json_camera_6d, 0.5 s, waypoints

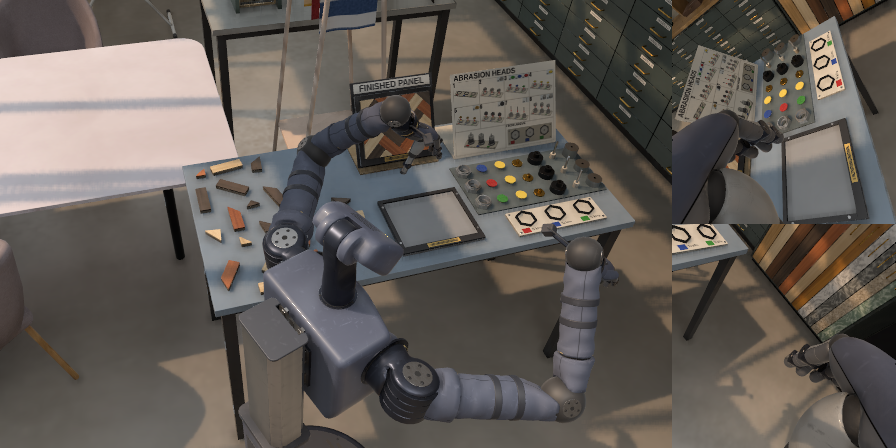R 570 147 1525, -5 70 72, 80 -40 44, 96, tips 15 -12 123, 21 106 124, 4 106 125, -13 107 122, -28 104 102. L 223 -162 1714, -5 69 72, -80 40 -44, 96, tips 15 12 123, 21 -106 124, 4 -106 125, -13 -107 122, -28 -104 102. Base. Camera 1530, 5 -69 -72
{"right": {"position": [0.570, 0.147, 1.525], "rotation": [-0.592, -0.599, 0.540, 0.805, -0.398, 0.441], "gripper": 0.096, "thumb": [0.015, -0.012, 0.123], "index": [0.021, 0.106, 0.124], "middle": [0.004, 0.106, 0.125], "ring": [-0.013, 0.107, 0.122], "little": [-0.028, 0.104, 0.102]}, "left": {"position": [0.223, -0.162, 1.714], "rotation": [0.592, 0.598, -0.539, -0.804, 0.399, -0.441], "gripper": 0.096, "thumb": [0.015, 0.012, 0.123], "index": [0.021, -0.106, 0.124], "middle": [0.004, -0.106, 0.125], "ring": [-0.013, -0.107, 0.122], "little": [-0.028, -0.104, 0.102]}, "base": [0.000, 0.000, 0.000]}

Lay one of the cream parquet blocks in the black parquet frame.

{"right": {"position": [0.568, 0.146, 1.524], "rotation": [-0.592, -0.598, 0.540, 0.805, -0.399, 0.439], "gripper": 0.096, "thumb": [0.015, -0.012, 0.123], "index": [0.021, 0.106, 0.124], "middle": [0.004, 0.106, 0.125], "ring": [-0.013, 0.107, 0.122], "little": [-0.028, 0.104, 0.102]}, "left": {"position": [0.221, -0.162, 1.713], "rotation": [0.592, 0.598, -0.539, -0.804, 0.400, -0.440], "gripper": 0.096, "thumb": [0.015, 0.012, 0.123], "index": [0.021, -0.106, 0.124], "middle": [0.004, -0.106, 0.125], "ring": [-0.013, -0.107, 0.122], "little": [-0.028, -0.104, 0.102]}, "base": [0.082, 0.008, 0.198]}
